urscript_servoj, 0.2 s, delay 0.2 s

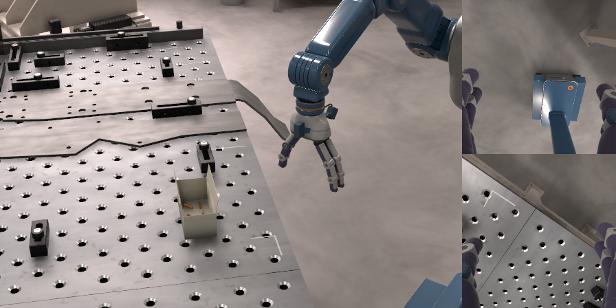R joints 133 3 64 0 -68 -85, 658 -240 1109, 0 2 -100, 12 99 2, 126, tips 0 -74 146, 12 73 147, -12 73 147. L joints 131 0 66 0 -64 90, 659 227 1078, 0 0 -100, 0 -100 0, 126, tips 0 75 145, 12 -74 147, -12 -74 147. Torso joints 780. Camera 1899 466 1971, -70 -51 -50, -58 81 -2
servoj([2.3244, 0.0449, 1.1180, -0.0072, -1.1880, -1.4799]) # right
rq_move(0) # right
set_thumb([0.000, -0.074, 0.146]) # right
set_index([0.012, 0.073, 0.147]) # right
set_middle([-0.012, 0.073, 0.147]) # right
servoj([2.2852, 0.0002, 1.1455, -0.0015, -1.1225, 1.5725]) # left
rq_move(0) # left
set_thumb([0.000, 0.075, 0.145]) # left
set_index([0.012, -0.074, 0.147]) # left
set_middle([-0.012, -0.074, 0.147]) # left
set_torso([0.780])

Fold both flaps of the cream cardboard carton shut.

servoj([2.3157, 0.2315, 1.1521, -0.0569, -1.1142, -1.1016]) # right
rq_move(11) # right
set_thumb([0.000, -0.067, 0.148]) # right
set_index([0.012, 0.068, 0.148]) # right
set_middle([-0.012, 0.068, 0.148]) # right
servoj([2.2836, 0.0015, 1.1428, -0.0019, -1.1234, 1.5716]) # left
